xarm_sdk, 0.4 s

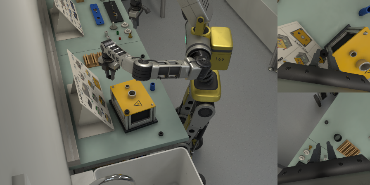R 399 -300 212, 0 0 -100, 30 95 0, 20. L 507 119 164, 0 0 -100, -86 51 0, 24. Base. Camera 240 1504 1475, 6 -70 -72, -100 -8 0
right.set_servo_cartesian([399.4, -299.8, 212.5, 179.8, 0.2, 162.3])
right.set_gripper_position(156)
left.set_servo_cartesian([507.0, 118.5, 164.2, -179.8, 0.0, -120.8])
left.set_gripper_position(188)
base.move(0.0, 0.0, 0.0)

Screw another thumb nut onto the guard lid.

left.set_servo_cartesian([488.0, 164.2, 184.1, -180.1, -0.5, -109.3])
left.set_gripper_position(1)
